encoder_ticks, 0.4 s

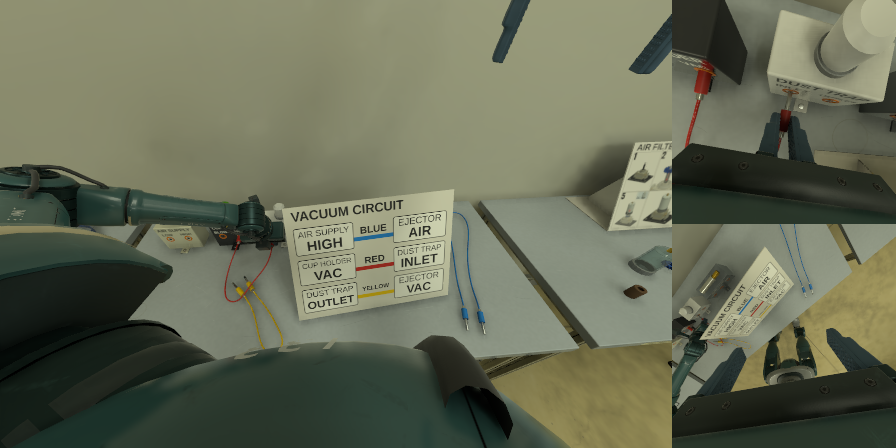R joints 147 8 -126 64 -31 100 -138, 451 -69 562, 0 0 -100, 0 -100 0, 110. L joints 66 72 -100 109 -139 57 86, 433 398 60, 37 21 -91, 47 -88 -1, 13. Torso joints 493. Base. Head 24 46. Camera 103 32 602, 64 28 -72, 40 -92 0
3723,2142,618,2775,1694,3184,478,110,2794,2868,908,3289,471,2697,3025,13,493,0,0,2048,2319,2569

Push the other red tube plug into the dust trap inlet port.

3723,2142,618,2775,1694,3184,477,110,2795,2864,912,3278,473,2693,3020,0,493,0,0,2048,2318,2568
